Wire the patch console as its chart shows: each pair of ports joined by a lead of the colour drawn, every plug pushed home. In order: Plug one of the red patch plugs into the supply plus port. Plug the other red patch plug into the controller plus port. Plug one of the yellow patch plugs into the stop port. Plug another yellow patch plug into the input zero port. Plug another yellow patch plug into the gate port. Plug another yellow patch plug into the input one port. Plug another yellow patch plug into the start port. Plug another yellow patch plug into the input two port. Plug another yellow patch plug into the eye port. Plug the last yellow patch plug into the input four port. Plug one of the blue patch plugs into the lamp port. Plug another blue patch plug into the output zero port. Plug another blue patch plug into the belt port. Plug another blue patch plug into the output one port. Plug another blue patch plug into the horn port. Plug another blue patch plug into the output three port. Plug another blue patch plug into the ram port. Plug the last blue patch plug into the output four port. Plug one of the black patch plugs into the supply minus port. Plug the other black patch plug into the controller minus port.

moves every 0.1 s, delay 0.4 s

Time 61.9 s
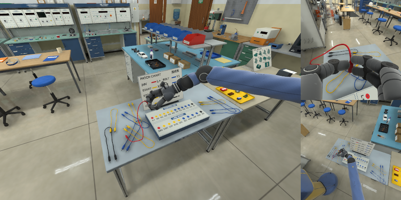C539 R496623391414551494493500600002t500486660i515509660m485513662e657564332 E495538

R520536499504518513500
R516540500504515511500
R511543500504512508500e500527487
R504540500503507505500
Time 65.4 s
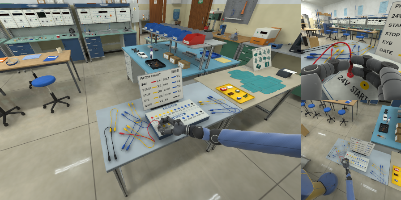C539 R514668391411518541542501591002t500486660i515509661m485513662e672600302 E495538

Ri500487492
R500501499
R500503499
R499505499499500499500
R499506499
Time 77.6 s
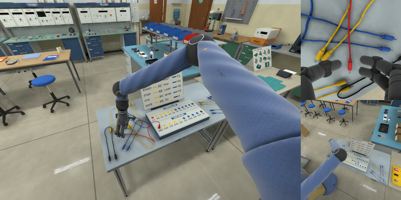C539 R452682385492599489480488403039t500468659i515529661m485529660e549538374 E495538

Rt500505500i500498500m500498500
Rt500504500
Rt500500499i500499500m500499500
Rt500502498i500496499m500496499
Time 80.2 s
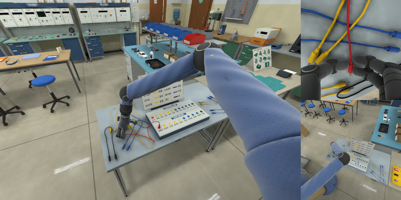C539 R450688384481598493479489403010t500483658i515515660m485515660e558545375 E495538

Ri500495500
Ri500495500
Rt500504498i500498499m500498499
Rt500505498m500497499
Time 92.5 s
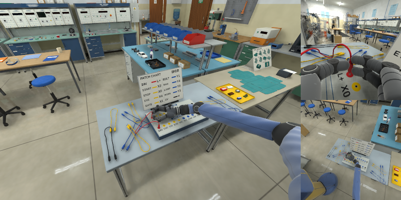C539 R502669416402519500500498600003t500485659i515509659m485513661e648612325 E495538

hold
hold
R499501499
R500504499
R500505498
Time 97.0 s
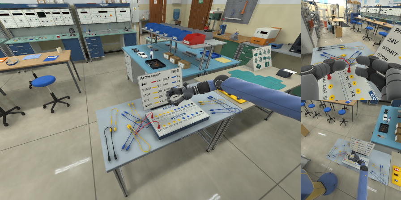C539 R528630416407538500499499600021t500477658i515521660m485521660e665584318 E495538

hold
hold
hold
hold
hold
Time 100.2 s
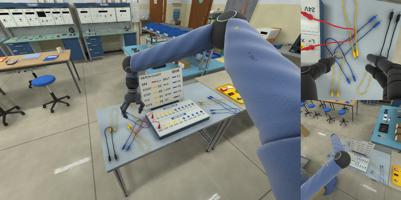C539 R467654402492600496414491450080t500448677i515550678m485550678e567520370 E495538

R497528499
R499518499
R500507499500500501500
hold
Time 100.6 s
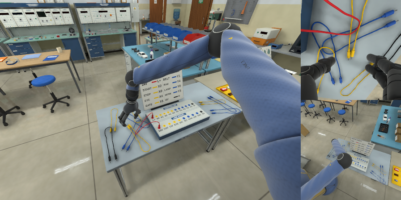C539 R461670401482598504429490430080t500448677i515550678m485550678e568529372 E495538

hold
hold
hold
hold
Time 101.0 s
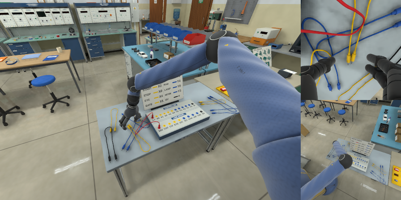C539 R461677401480598505430490429080t500448677i515550678m485550678e568535373 E495538

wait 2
R507499497501500496500
R516500495502501492500
R525500493504501488500
R531500492505502485500e478484498
R527503494504502486500
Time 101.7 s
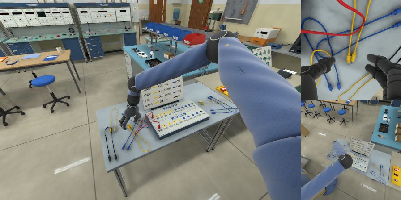C539 R461677401481598505430490430080t500448677i515550678m485550678e568535373 E495538

R518508495502501490500
R508510496501501494500
R499509497
R491504499
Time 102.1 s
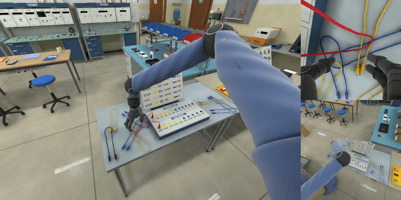C539 R474677398499599511428507431080t500448677i515550678m485550678e563529373 E495538

R486501501i500501500
R481500503m500501500
R477500505
R475500505m500502500e476505500
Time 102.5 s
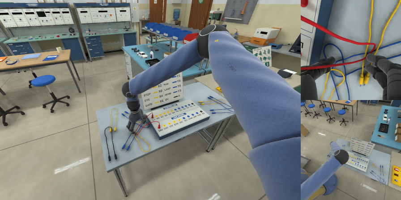C539 R476681397506599512428512432079t500448677i515550678m485550678e557530373 E495538

R475500505e477506500
R479500503m500503500e481507500
R486500501e488505500
R493499500m500504501e493504500
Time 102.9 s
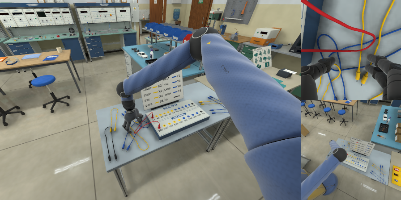C539 R468682399506599512428512432079t500448677i515550678m485549678e551532374 E495538

R497499499e497502500
Rm500504501e498502500
hold
Rm500504500
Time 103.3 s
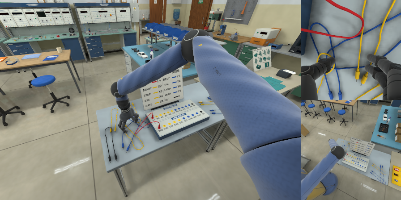C539 R461682401506599512428512432079t500448677i515550678m485549678e544534373 E495538

hold
Rm500505500
hold
Rt500506497i500494497m500495497
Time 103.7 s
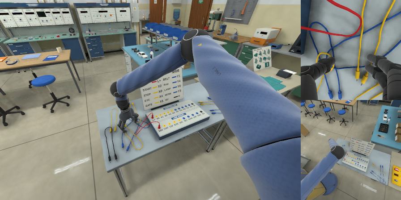C539 R461682401505599512428512432079t500448677i515550678m485550678e543534373 E495538

Rt500511490i500488488m500488488
Rt500512486i500487485m500488487
Rt500512485i500488486m500487486
Rt500509490i500489492m500489492
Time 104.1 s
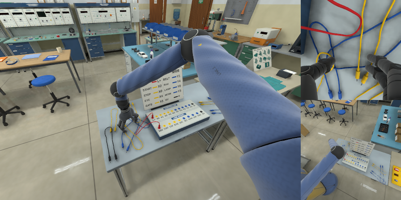C539 R461682401505599512428512432080t500448677i515550678m485550678e543534373 E495538

Ri500490497m500489496
Rt500503499i500490499m500493499
Rt500503501i500495500m500494500
Rt500505501i500495500m500495500
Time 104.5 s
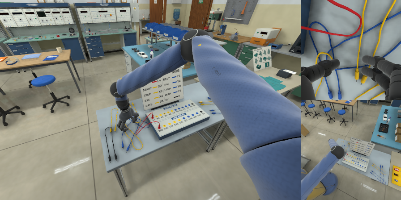C539 R461682400506599512428512432051t500462663i515535663m485536664e543534373 E495538

Rt500507500m500495500
hold
Rt500504500
Rt500500501
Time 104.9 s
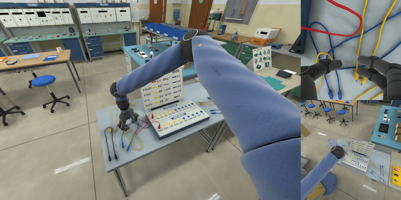C539 R461682401506599512428513432033t500469659i515524660m485525660e543534373 E495538

Rt500501499i500498499m500498499
R499499499500500501500t500500499i500499500m500500499
R500500500500500502500t500502500m500501500
R500502500499500505500i500501500m500501500
R500503500498499508500
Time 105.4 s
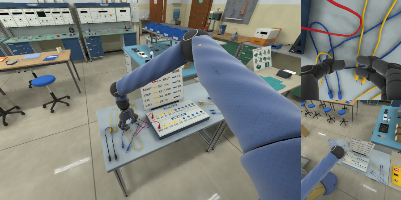C539 R461682400506599512428513432023t500476659i515521660m485521660e543534373 E495538

R502505501497499510500t500501500
R502506501497500511500
R502506500498500511500
R501506500498500509500
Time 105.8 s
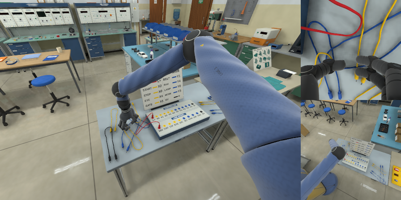C539 R461683401502599511428509432022t500477659i515520660m485521660e547535374 E495538

R500506500498500507500e520511500
R499505500e509507500
R499503500
hold
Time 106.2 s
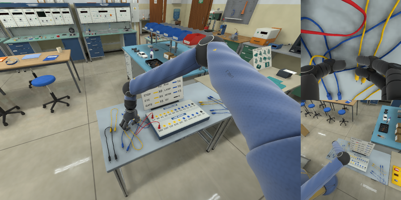C539 R461686401487599508428496431021t500477659i515521660m485521660e561540375 E495538

hold
hold
hold
Ri500500501
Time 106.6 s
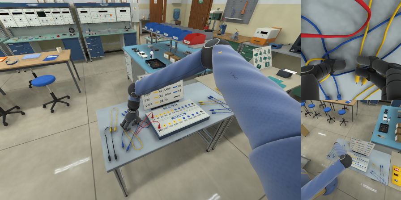C539 R461687401481598506428490431021t500478659i515521660m485521660e565542375 E495538

hold
hold
hold
hold
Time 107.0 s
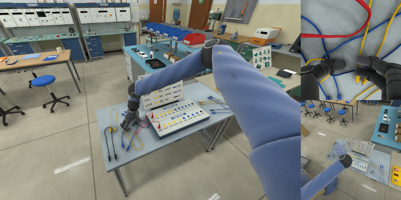C539 R461688402481598506428490431021t500478659i515521660m485521660e565542375 E495538

hold
hold
hold
hold
Ri500499500
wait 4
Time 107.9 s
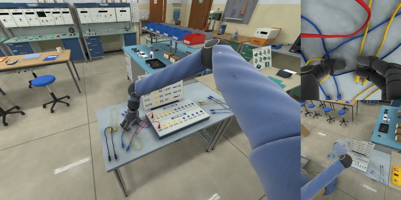C539 R461687402481598506428490431021t500478659i515521660m485521660e565542375 E495538

R500499499
R500496499
R500491499t500499500
R500485499i500501500
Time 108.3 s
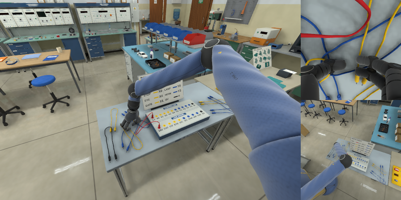C539 R461687402481598506428490431021t500478659i515521660m485521660e565542375 E495538

R499481499
R499480498t500501500
R499484499t500501500
R500488500
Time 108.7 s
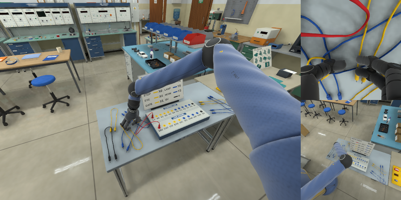C539 R461686401481598506428490431021t500478659i515520660m485521660e566541374 E495538

R500493499
hold
R499499499
hold
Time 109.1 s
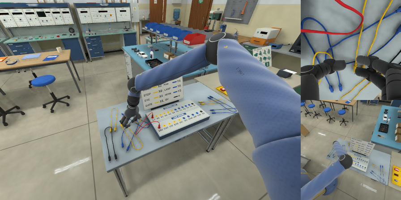C539 R461678402481598506428490431021t500478659i515521660m485521660e568537374 E495538

Rt500499500i500501500m500501500
R495499503t500490500i500509500m500509500
R487499510500499500500t500484504i500517507m500518507e484503502
R482499515500498500500t500482512i500519516m500520516e479503502
R481499516500498500500t500479517i500517514m500517514e478505502
R487499511i500509508
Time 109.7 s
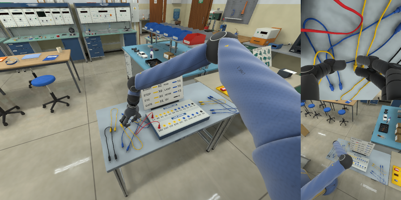C539 R461677402481598506428490431021t500478659i515521660m485521660e568536374 E495538

R494498504i500508504m500508504
Rt500496502m500506503
Rt500499500i500504502
Rm500501501
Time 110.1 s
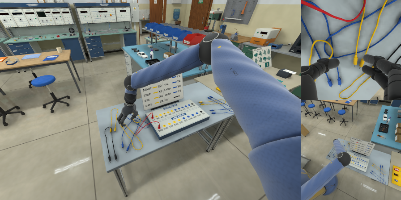C539 R456678407481598505429490430057t500460667i515540672m485540671e561537374 E495538

hold
R500499501501499497500
R501500503503499492500
R501502505504499487500
